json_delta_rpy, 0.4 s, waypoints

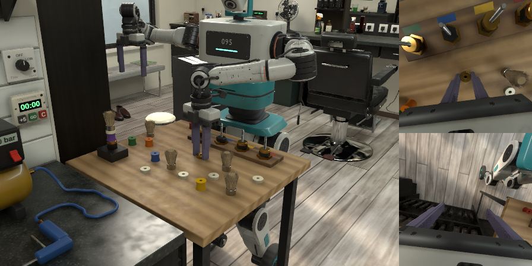R 256 -422 180, 0 0 -100, 0 100 0, 128. L 471 120 13, 0 0 -100, 17 98 0, 33. Base. Camera 1379 803 542, -74 -56 -37, -61 80 0

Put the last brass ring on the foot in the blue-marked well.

{"left": {"position": {"x": 0.4, "y": 0.2, "z": 47.4}, "rotation": {"roll": 0.0, "pitch": -0.1, "yaw": 0.0}, "grip": 0.18}}
